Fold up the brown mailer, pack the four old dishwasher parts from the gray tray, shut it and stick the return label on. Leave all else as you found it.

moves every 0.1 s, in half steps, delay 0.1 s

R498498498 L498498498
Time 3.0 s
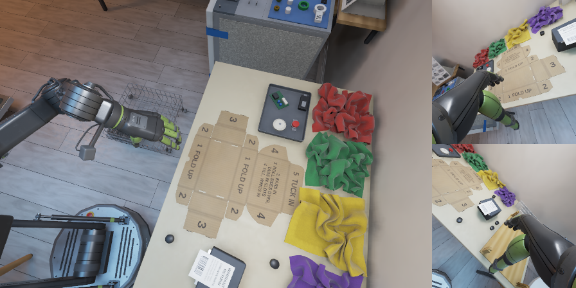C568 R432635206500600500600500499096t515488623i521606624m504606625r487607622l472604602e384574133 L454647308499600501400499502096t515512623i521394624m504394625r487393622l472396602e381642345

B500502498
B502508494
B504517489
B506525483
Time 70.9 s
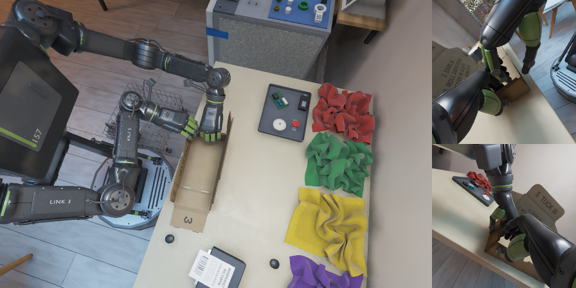C568 R472684338538592493590461480025t515527624i520567625m504567626r488567621l473569609e426657270 L488696338498599489524511597005t515464624i521444625m504444625r487444620l473441609e432656398

Ri501498501 Lt500493498
R502528496498498506500i501497501
Lt501494498r500499501
Ri501496501
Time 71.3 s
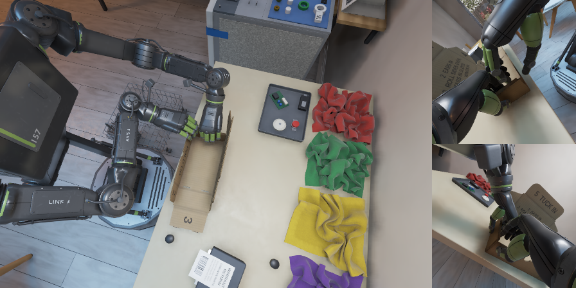C568 R472684338540591493589459480026t515527624i521569625m504567626r488567621l473569609e426657270 L487696338499599489524511597005t514465624i521445625m504444625r488443620l473441609e432656398

Ri501495501
Ri501495500
Li500504499r500501500
R503532492i501495499
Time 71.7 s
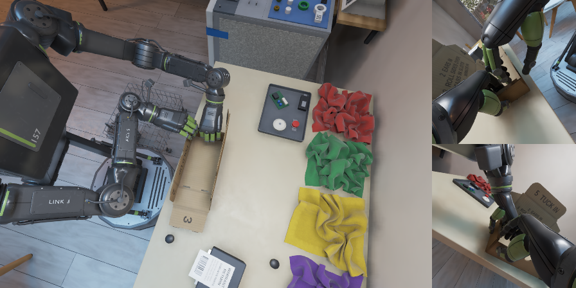C568 R472684338541591493589459480025t515527624i521568626m504567626r488567621l473569609e426657270 L487696338499599489524511597006t514465624i520445625m504444625r488442621l473441609e432656398

R503534492
Ri500494500
hold
hold
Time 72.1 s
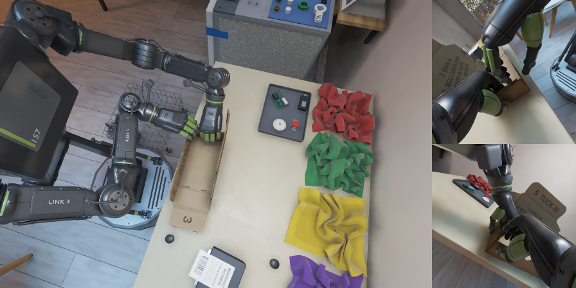C568 R472684338541591494589459480026t515527624i521568626m504567626r488567621l473569609e426657270 L487696338499599489524511597006t514465624i521445625m504444625r488443621l473441609e432656398

Ri500493499
Rt500492500i501501499m500507500r500508501l500508500 Lt501496499i500503499
Ri501503499 L498504498504498502500t500499500i500501500m500501500
R503524492i501503500 L498502498506498500500t500502500i500498500m500498500r500498500l500498500
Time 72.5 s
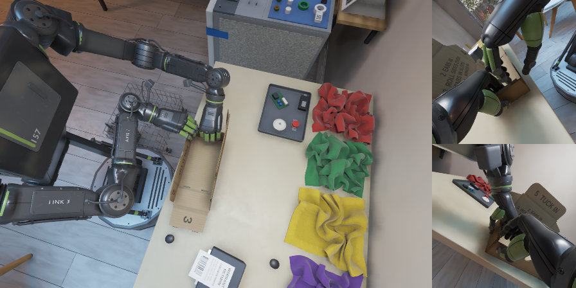C568 R472684338541591494589459480028t515525624i521568626m504569626r488569621l473571610e426657270 L487696338499599489524511597006t514465624i521445625m504444625r488443621l473441609e432656398

R501498492497502510500i501503501m500502500 L498500498506498500500t500503500i500496500m500496500r500496500l500496500
R501474478499500512500i501503501 L500492498504496500500t501506500i500491500m500490500r500492500l500492500
R498458444509492517500e514488433 L500468500t501509500i500487500m500488500r500490500l500490500
R494456405517486521500i499502500m500501500e508490380 L496442500502496498500t501506500r500492500l500492500
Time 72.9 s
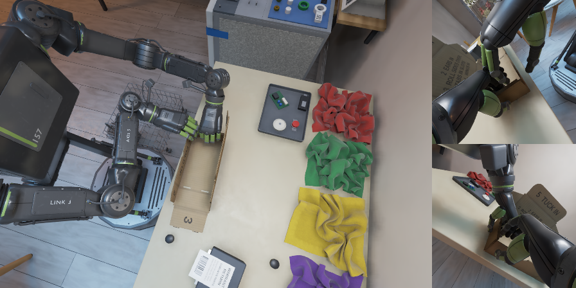C568 R472683337537593493591463480039t515519624i522573625m504574626r488575622l473577609e426657269 L487696337498600493522508597015t514469624i521440625m504439625r488439621l473437609e433656398

R498466382522482526500i499501500e488490351 L492424499502482498500r500495500l500495500
R498476378525480524500e466488345 L490426503502464500500i500499500
R488484379525486516500e446486348 L491452511502444502500
R476494384522492507500e425482355 L489478511502430502500t500500501
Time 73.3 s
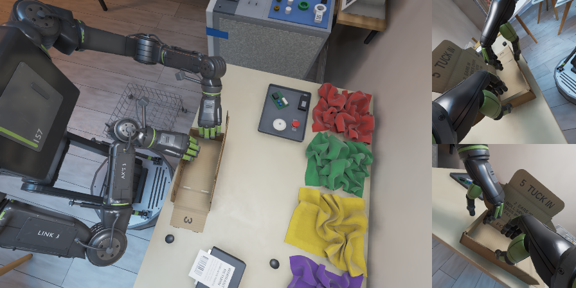C568 R471676314521597511597480488040t515519624i521574625m504574626r488575622l473577609e424654239 L487681338500600494508506600030t515475624i521430625m504430625r488430621l473428609e432654403

R468498384520496501500e405474357 L482490503502424504500
R466500381520498497500e391458365 L471492490498424506500
R464502379522498497500 L454496471493424510500
R472502382522496499500 L443498456489426513500e452548471
